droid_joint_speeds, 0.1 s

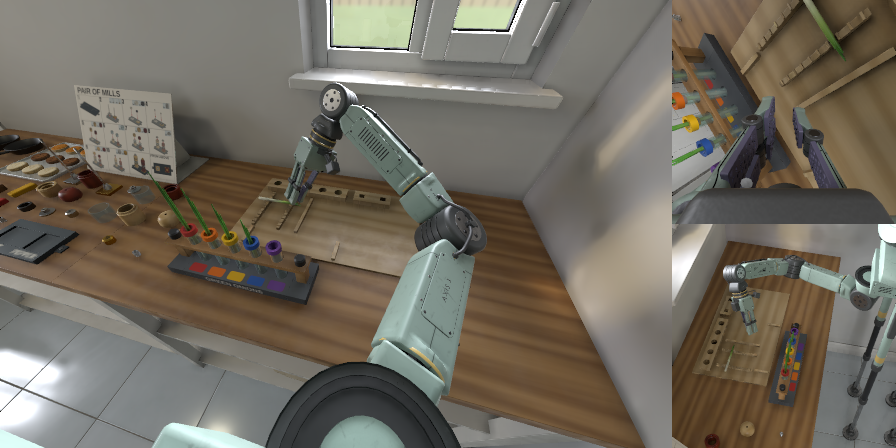R joints 23 86 -64 85 113 -103 18, 685 246 118, -33 39 -86, 69 -52 -50, 20. Torso joints 619. Base. Camera 234 20 501, 68 18 -71, 25 -97 0

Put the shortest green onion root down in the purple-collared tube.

[-0.03, -0.02, -0.02, 0.04, -0.59, 0.14, -1.33, 0.83, 0.005, 0.000, 0.000, 0.00]
